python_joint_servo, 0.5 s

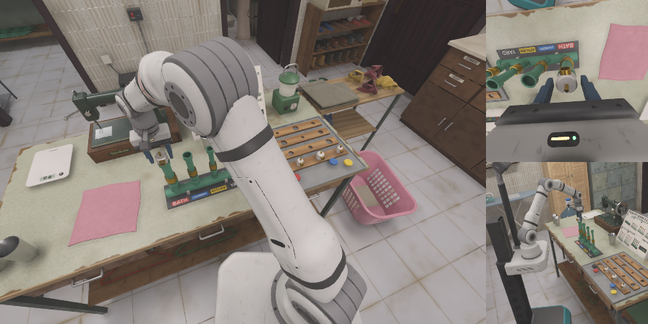R joints -48 35 89 0 56 27, 455 436 252, 0 0 -100, -35 94 0, 54. Torso joints 580. Camera -1 151 805, 62 1 -78, 1 -100 0
arm.servo_j([-0.834, 0.619, 1.555, 0.002, 0.971, 0.472])
arm.gripper.move(0.054)
torso.move(0.580)

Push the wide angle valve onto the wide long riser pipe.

arm.servo_j([-0.818, 0.568, 1.544, 0.002, 1.034, 0.456])
arm.gripper.move(0.057)
